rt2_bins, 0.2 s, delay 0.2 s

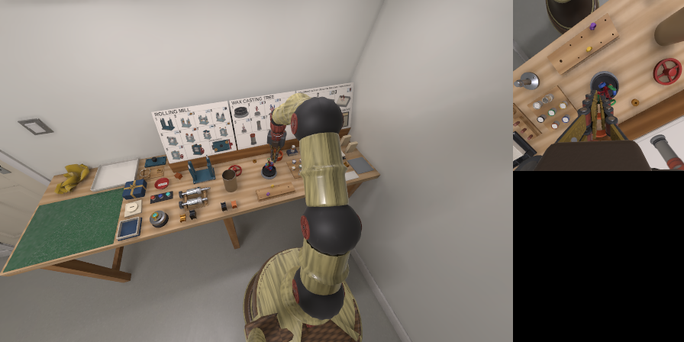R 666 -135 152, 0 0 -100, 52 86 0, 4. Camera 51 167 890, 59 -19 -79, -30 -95 0

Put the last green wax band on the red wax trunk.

0 128 128 122 128 128 128 255
